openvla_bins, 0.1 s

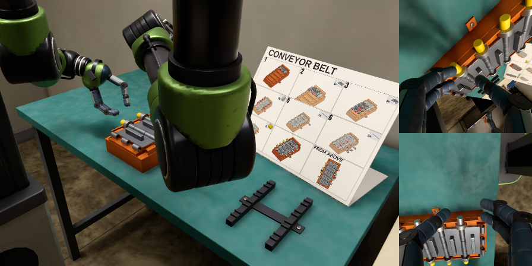R -54 -21 802, 0 87 50, -67 37 -65, 45, tips 0 -32 146, 12 30 147, -12 30 147. L -242 -81 1005, 59 80 12, 81 -58 -13, 28, tips 0 23 146, 12 -22 147, -12 -23 147. Base. Camera 1379, 0 -87 -50

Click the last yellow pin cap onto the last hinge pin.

128 127 126 128 128 128 121 128 127 128 128 129 128 128 129 128 127 121 125 134 123 137 93 128 128 128 128 128 128 128 127 128 128 128 128
